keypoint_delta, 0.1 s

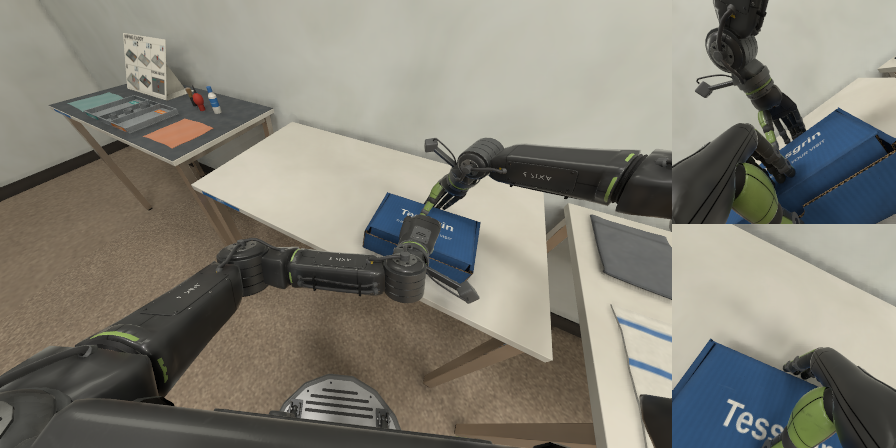R 260 462 466, -38 91 -15, 50 33 80, 96, tips 15 -11 123, 21 101 126, 4 107 125, -13 107 122, -28 105 102. L 217 445 344, 26 85 47, -40 53 -74, 42, tips 8 4 124, 20 -53 126, 4 -53 125, -13 -51 122, -27 -49 109. Base. Head 5 48. Camera 1354, 0 75 67, 100 0 0

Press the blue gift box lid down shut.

R500500500500499500500499500t500498500i500504498m500500500l500500500 L500509499500498503496503496t500500500i500501499m500501500r500499500l500500500 B500500500
